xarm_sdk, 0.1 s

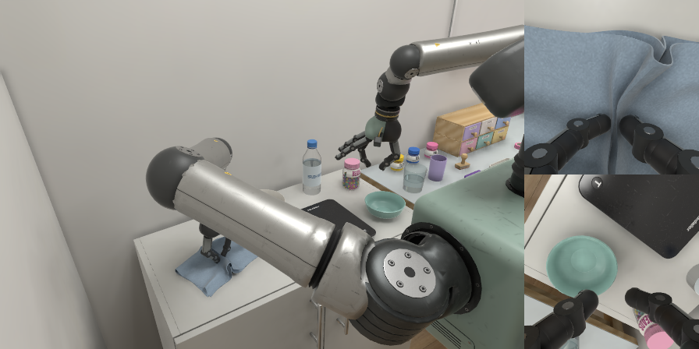R 529 -175 994, 13 0 -99, 75 66 10, 21, tips 0 -20 145, 23 102 129, 0 19 146, -23 102 129. L 600 290 823, 0 -1 -100, -35 94 -1, 5, tips 0 15 145, 23 -101 130, 0 -8 147, -23 -101 130. Camera -175 542 1510, 78 -39 -49, -48 -88 -5
right.set_servo_cartesian([529.3, -174.5, 993.7, 174.0, 4.9, 130.8])
right.set_gripper_position(141)
right.move_thumb(0.0, -20.0, 145.0)
right.move_index(23.0, 102.5, 128.9)
right.move_middle(0.0, 18.5, 146.1)
right.move_ring(-23.0, 102.4, 129.0)
left.set_servo_cartesian([600.4, 289.6, 823.5, -179.3, -0.1, -159.4])
left.set_gripper_position(37)
left.move_thumb(0.0, 15.2, 144.9)
left.move_index(23.0, -101.3, 130.1)
left.move_middle(0.0, -7.9, 146.8)
left.move_ring(-23.0, -101.3, 129.9)

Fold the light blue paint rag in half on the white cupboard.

right.set_servo_cartesian([529.0, -174.6, 994.0, 173.9, 4.9, 130.8])
right.set_gripper_position(139)
right.move_thumb(0.0, -19.6, 144.9)
right.move_index(23.0, 102.5, 128.8)
right.move_middle(0.0, 17.9, 146.0)
right.move_ring(-23.0, 102.5, 128.8)
left.set_servo_cartesian([600.6, 289.0, 839.5, -179.3, -0.1, -159.4])
left.set_gripper_position(0)
left.move_thumb(0.0, 6.4, 141.3)
left.move_index(23.0, -95.3, 135.1)
left.move_middle(0.0, 6.9, 140.3)
left.move_ring(-23.0, -96.0, 134.4)
